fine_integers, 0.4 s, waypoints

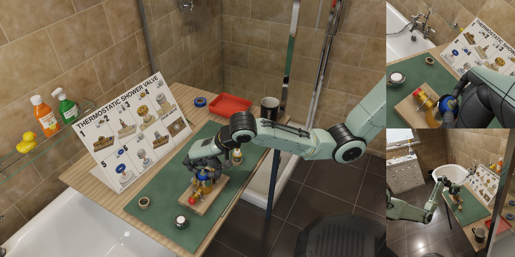R 641 288 922, 0 0 -100, 100 0 0, 18, tips 22 31 129, 23 81 130, 8 55 76, -13 52 68. Camera 342 872 1691, 36 -67 -65, -91 -41 -9
64090,28788,92157,22197,22213,45,1766,2225,3100,12855,2296,8099,12977,797,5453,7599,-1335,5201,6770

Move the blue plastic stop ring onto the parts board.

64082,28804,92785,22196,22216,18,265,2232,3517,12729,2297,7662,12854,799,5372,7650,-1334,5210,6773
